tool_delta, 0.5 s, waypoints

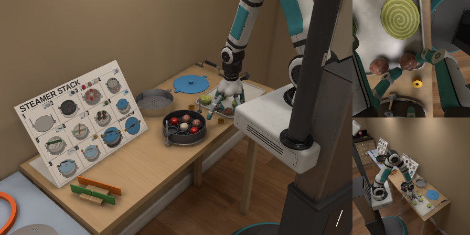R 204 848 1239, 0 100 0, -24 0 -97, 158, tips 0 -119 127, 25 -8 147, 67 93 131, -67 93 131, -25 -8 147. Base. Camera 1763, -1 58 81, 100 2 0

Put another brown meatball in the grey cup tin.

R499500506500500500500t500500501i500500500m501501498r498501499l500500500 B500500500
